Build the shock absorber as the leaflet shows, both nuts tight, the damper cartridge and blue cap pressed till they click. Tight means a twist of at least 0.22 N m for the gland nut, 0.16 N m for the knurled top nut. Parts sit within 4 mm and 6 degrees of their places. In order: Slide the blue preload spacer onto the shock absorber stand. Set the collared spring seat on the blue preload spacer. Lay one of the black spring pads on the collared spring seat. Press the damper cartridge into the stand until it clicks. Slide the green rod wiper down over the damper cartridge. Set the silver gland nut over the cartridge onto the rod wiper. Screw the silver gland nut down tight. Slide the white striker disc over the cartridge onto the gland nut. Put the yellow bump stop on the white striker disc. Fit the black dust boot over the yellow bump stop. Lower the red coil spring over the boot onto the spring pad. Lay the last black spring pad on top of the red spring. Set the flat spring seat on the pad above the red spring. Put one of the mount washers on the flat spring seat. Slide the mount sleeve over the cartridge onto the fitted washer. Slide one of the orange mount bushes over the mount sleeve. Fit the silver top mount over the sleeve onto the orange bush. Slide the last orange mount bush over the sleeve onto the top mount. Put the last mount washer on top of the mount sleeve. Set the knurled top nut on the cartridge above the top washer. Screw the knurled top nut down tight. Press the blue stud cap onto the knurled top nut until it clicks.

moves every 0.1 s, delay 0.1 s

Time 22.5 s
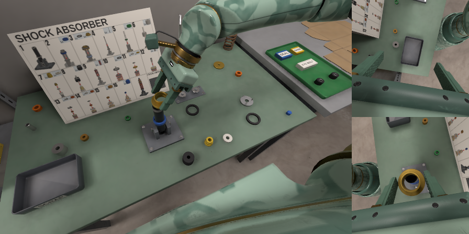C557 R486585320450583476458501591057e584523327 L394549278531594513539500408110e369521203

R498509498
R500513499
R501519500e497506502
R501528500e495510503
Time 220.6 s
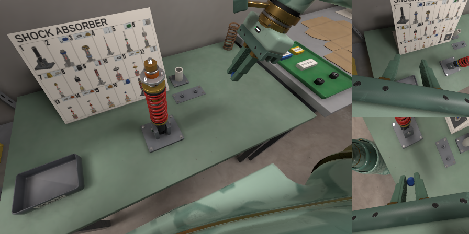C557 R534567328467594494481500598017e619530302 L394546295506572570600500492043e369531193

R446468490500504501500
R446467491500504501500
R446468491500503501500
R445470490500503501500
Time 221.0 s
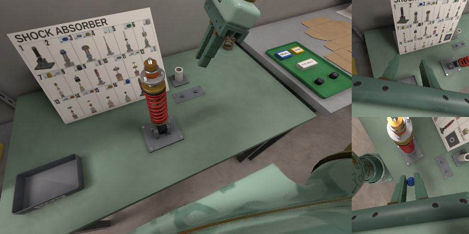C557 R510552324467594495487500599017e601519317 L394546295506572569600500492043e369531193

R448474490500504501500
R458484492500503501500
R470493495500502501500
R486498498
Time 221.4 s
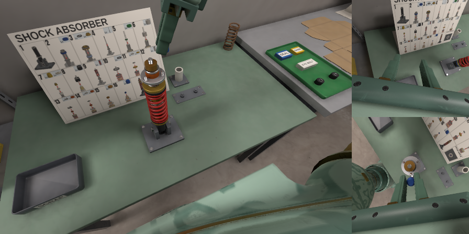C557 R490543320467594497492500600017e580510325 L394546295506572569600500492043e369531193

R496499499
hold
hold
R492502500
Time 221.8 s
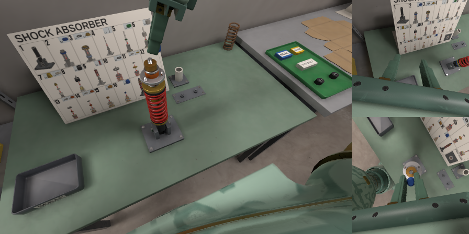C557 R488543320466594497492500600017e576510326 L394546295506572570600500492043e369531193

R486505500
R489508500
R496509500
R500510500
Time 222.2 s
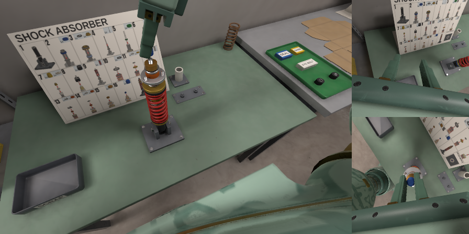C557 R484546320466594497492500600017e573510327 L394546295506572569600500492043e369531193

R501510500
R500510499
R500510499
R501507500
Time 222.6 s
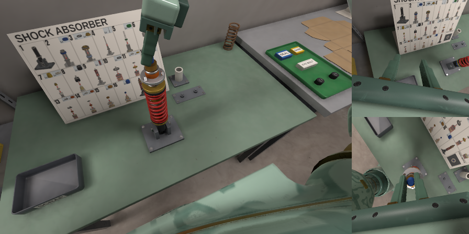C557 R484550320466594497492500600017e573513328 L394546295506572570600500492043e369531193

hold
hold
hold
R500504500
R500501500
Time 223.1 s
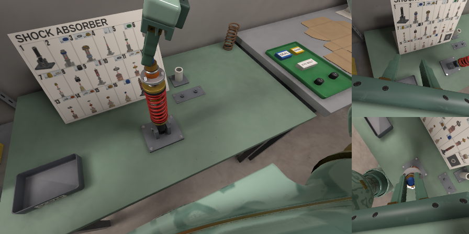C557 R484550320465594497492500600017e574513328 L394546296506572570600500492043e369531193

R500498500
R500496500
hold
hold
R500495500501500500517
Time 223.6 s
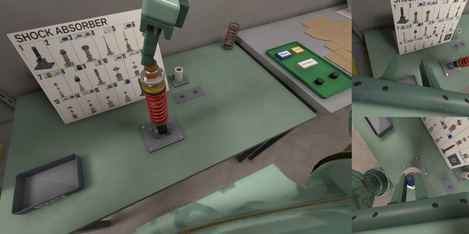C557 R484550320466594497492501600017e573513328 L394546295506572570600500492043e369531193

hold
hold
hold
R503495500
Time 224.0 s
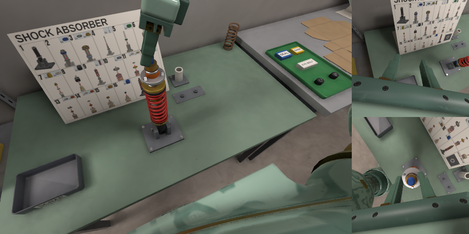C557 R484549320466594498492500600034e573512328 L394546295506572570600500492043e369531193

R506485500
R512471500e509484492
R519458500
R521458500
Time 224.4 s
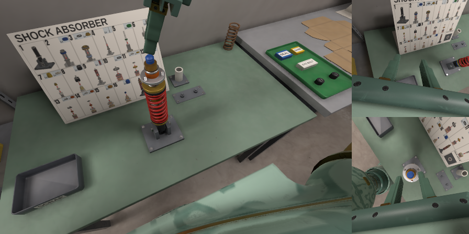C557 R488539320466594498492500600034e575508326 L394546295506572570600500492043e369531193

R519468500
R514481501
R506492501
hold
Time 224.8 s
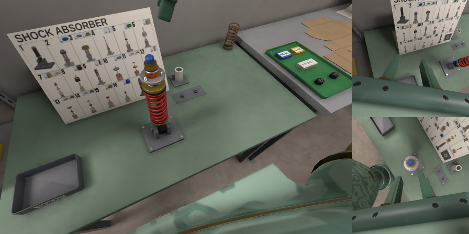C557 R495527321466594498492500600034e581502322 L394546295506572570600500492043e369531193

R500500499
hold
hold
hold
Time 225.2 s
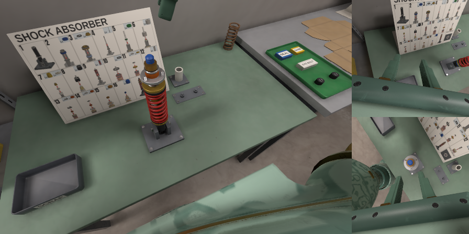C557 R495527321466594498492500600034e581502321 L394546295506572570600500492043e369531193

hold
hold
hold
hold
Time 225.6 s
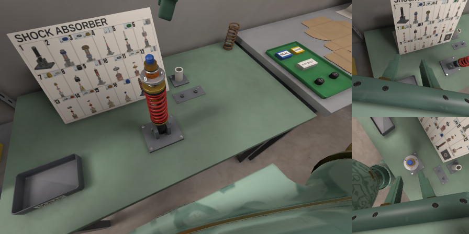C557 R495527321466594498492500600034e581502321 L394546295506572570600500492043e369531193

hold
hold
hold
hold
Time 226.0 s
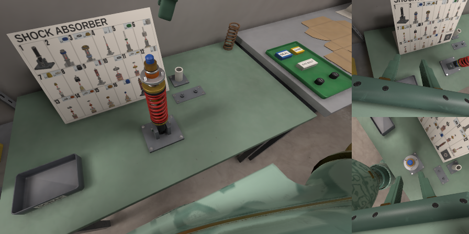C557 R495527321466594498492500600034e581502321 L394546295506572570600500492043e369531193

done
